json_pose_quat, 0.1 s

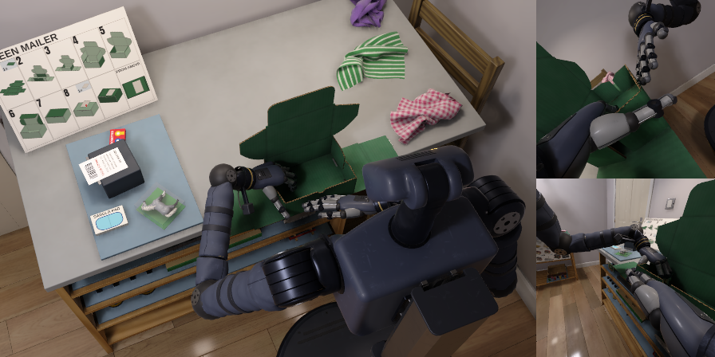R 263 14 842, -25 53 -81, 74 65 19, 29, tips 55 104 74, 27 143 97, 4 153 102, -17 145 98, -40 123 85. L 444 98 808, -1 -29 -96, -6 95 -29, 31, tips 112 -34 72, 21 -80 125, 6 -81 125, -13 -81 121, -33 -82 110. Base. Camera -342 435 2307, 48 -18 -86, -35 -94 0
{"right": {"position": [0.263, 0.014, 0.842], "rotation": [0.230, -0.369, -0.877, -0.204], "gripper": 0.029, "thumb": [0.055, 0.104, 0.074], "index": [0.027, 0.143, 0.097], "middle": [0.004, 0.153, 0.102], "ring": [-0.017, 0.145, 0.098], "little": [-0.040, 0.123, 0.085]}, "left": {"position": [0.444, 0.098, 0.808], "rotation": [0.012, 0.030, -0.989, 0.147], "gripper": 0.031, "thumb": [0.112, -0.034, 0.072], "index": [0.021, -0.080, 0.125], "middle": [0.006, -0.081, 0.125], "ring": [-0.013, -0.081, 0.121], "little": [-0.033, -0.082, 0.110]}, "base": [0.000, 0.000, 0.000]}

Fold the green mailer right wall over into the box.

{"right": {"position": [0.265, 0.014, 0.842], "thumb": [0.056, 0.104, 0.074], "ring": [-0.019, 0.148, 0.093], "little": [-0.040, 0.123, 0.084]}, "left": {"position": [0.440, 0.099, 0.790], "rotation": [0.034, 0.028, -0.990, 0.133], "gripper": 0.047, "thumb": [0.117, -0.018, 0.066], "middle": [0.001, -0.078, 0.127]}}
